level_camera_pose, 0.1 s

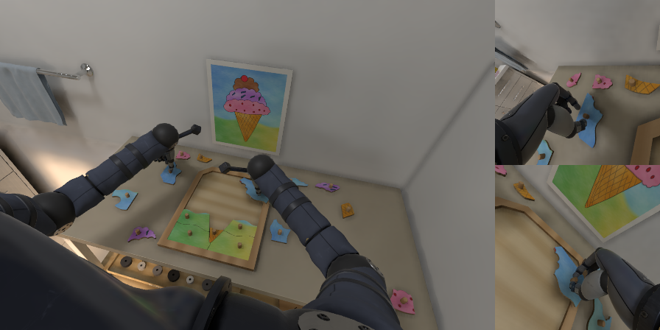R 63 621 545, 6 100 -1, 15 0 99, 1, tips 15 34 124, 16 57 126, 7 44 64, -10 42 57, -22 41 51. L -261 609 642, 0 100 0, 58 0 -81, 11, tips 16 -28 124, 15 -66 125, 6 -43 74, -10 -40 66, -21 -39 59. Base. Camera 656, 2 68 73, 100 -4 0
R516655386506600499515500599001t500500500i500500500m500500500r500500500l500500500 L435652411500600500558500419011t500500500i500500500m500500500r500500500l500500500 B500500500

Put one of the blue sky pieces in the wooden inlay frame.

R516654386506600499515500599000t501509497i502492497m500501498 Lt500500501r500500499
